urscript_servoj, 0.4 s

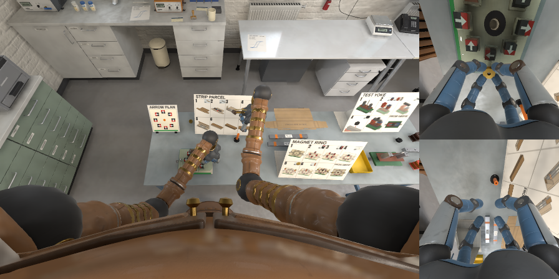R joints -41 18 51 96 -14 -106 32, 626 -237 236, 0 1 -100, 71 -71 0, 46, tips 0 -32 179, 32 0 179, 0 33 179, -32 0 179. L joints -26 3 -5 85 0 -87 -98, 488 -4 68, 0 0 -100, 64 77 0, 23, tips 0 21 179, 22 0 179, 0 -21 179, -21 0 180. Torso joints 742. Base. Head 0 63. Camera 100 -1 1106, 45 0 -89, 0 -100 0
servoj([-0.7224, 0.3117, 0.8971, 1.6704, -0.2471, -1.8581, 0.5629]) # right
rq_move(196) # right
set_thumb([0.000, -0.032, 0.179]) # right
set_index([0.032, 0.000, 0.179]) # right
set_middle([0.000, 0.033, 0.179]) # right
set_ring([-0.032, 0.000, 0.179]) # right
servoj([-0.4605, 0.0451, -0.0896, 1.4757, 0.0003, -1.5164, -1.7105]) # left
rq_move(225) # left
set_thumb([0.000, 0.021, 0.179]) # left
set_index([0.022, 0.000, 0.179]) # left
set_middle([0.000, -0.021, 0.179]) # left
set_ring([-0.021, 0.000, 0.180]) # left
set_torso([0.742])
set_base([0.000, 0.000, 0.0000])
set_head([-0.0011, 1.1003])

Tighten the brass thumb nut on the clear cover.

set_middle([0.000, 0.032, 0.178]) # right
servoj([-0.4423, 0.0447, -0.1100, 1.4740, 0.0018, -1.5144, -2.2282]) # left
rq_move(244) # left
set_thumb([0.000, 0.012, 0.175]) # left
set_index([0.010, 0.001, 0.173]) # left
set_middle([0.001, -0.010, 0.173]) # left
set_ring([-0.008, 0.002, 0.173]) # left
set_base([0.000, 0.000, -0.0006])
